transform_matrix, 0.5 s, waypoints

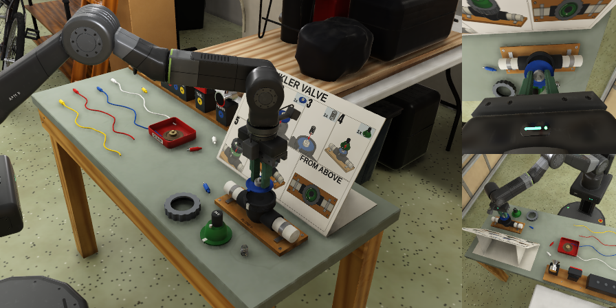R 690 -376 123, 0 0 -100, 27 -96 0, 23. Camera 245 -1141 770, 36 75 -55, 90 -44 0
matrix: 0.964 0.266 -0.002 0.690 0.266 -0.964 0.005 -0.376 0.000 -0.005 -1.000 0.123; gripper: 0.023

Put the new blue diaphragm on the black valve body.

matrix: 0.973 0.229 -0.001 0.691 0.229 -0.973 0.001 -0.380 0.000 -0.001 -1.000 0.098; gripper: 0.017
